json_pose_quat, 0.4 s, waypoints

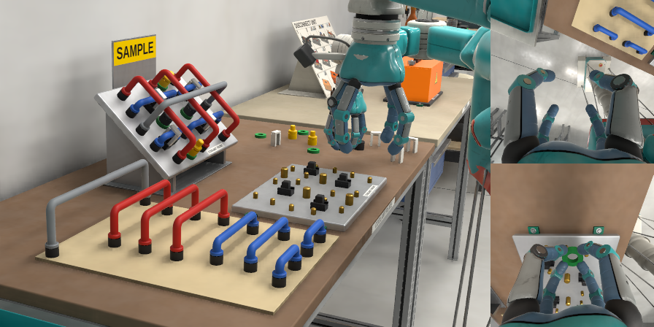R 341 -377 75, 0 0 -100, -39 92 0, 25, tips 0 -18 123, 20 0 123, 0 20 123, -19 0 122. L 398 299 255, 0 -1 -100, 71 -71 0, 70, tips 0 42 123, 41 0 123, 0 -41 123, -41 0 123. Base. Camera 543 1217 477, 1 -96 -27, -100 -2 3
{"right": {"position": [0.341, -0.377, 0.075], "rotation": [0.002, -0.197, 0.980, -0.001], "gripper": 0.025, "thumb": [0.000, -0.018, 0.123], "index": [0.020, 0.000, 0.123], "middle": [0.000, 0.020, 0.123], "ring": [-0.019, 0.000, 0.122]}, "left": {"position": [0.398, 0.299, 0.255], "rotation": [0.002, 0.924, 0.382, -0.002], "gripper": 0.070, "thumb": [0.000, 0.042, 0.123], "index": [0.041, 0.000, 0.123], "middle": [0.000, -0.041, 0.123], "ring": [-0.041, 0.000, 0.123]}, "base": [0.000, 0.000, 0.000]}

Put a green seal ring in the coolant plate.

{"right": {"position": [0.388, -0.299, 0.072], "gripper": 0.010, "thumb": [0.000, -0.009, 0.118], "index": [0.006, 0.000, 0.117], "middle": [0.000, 0.004, 0.116], "ring": [-0.006, 0.000, 0.116]}, "left": {"thumb": [0.000, 0.041, 0.124], "index": [0.042, 0.000, 0.123], "middle": [0.000, -0.042, 0.123], "ring": [-0.042, 0.000, 0.123]}}
